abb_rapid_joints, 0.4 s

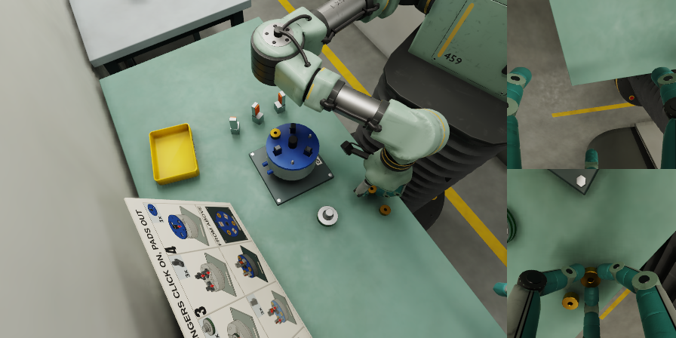R joints 91 15 -95 117 -124 103 88, 377 -2 26, 0 0 -100, -95 30 0, 18, tips 0 -17 146, 14 8 146, -15 9 146. L joints 121 49 -105 95 -111 120 -86, 487 305 217, 0 0 -100, 0 -100 0, 142, tips 0 82 147, 71 -41 147, -71 -41 147. Torso joints 279. Base. Camera 731 3 689, -28 -34 -90, -68 73 -6
T_ROB_R: MoveAbsJ [91.0,14.7,-94.9,117.0,-124.0,103.3,87.6], vmax, fine, tool0;
T_ROB_R: g_MoveTo 18.2;
T_ROB_R: Set_thumb [0.0,-17.4,145.6];
T_ROB_R: Set_index [14.2,7.6,145.9];
T_ROB_R: Set_middle [-15.3,9.0,145.9];
T_ROB_L: MoveAbsJ [121.0,49.5,-104.8,95.4,-110.6,120.2,-86.3], vmax, fine, tool0;
T_ROB_L: g_MoveTo 142.1;
T_ROB_L: Set_thumb [0.0,82.0,146.6];
T_ROB_L: Set_index [71.1,-41.0,146.5];
T_ROB_L: Set_middle [-71.1,-41.0,146.5];
Set_torso [278.6];
Set_base [0.0,0.0,0.0];

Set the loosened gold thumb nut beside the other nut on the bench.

T_ROB_R: MoveAbsJ [89.7,14.6,-95.6,116.9,-125.3,102.7,89.3], vmax, fine, tool0;
T_ROB_R: g_MoveTo 3.4;
T_ROB_R: Set_thumb [0.0,-8.5,141.5];
T_ROB_R: Set_index [1.2,2.6,139.9];
T_ROB_R: Set_middle [-3.3,1.0,139.9];
Set_base [0.1,0.1,0.0];
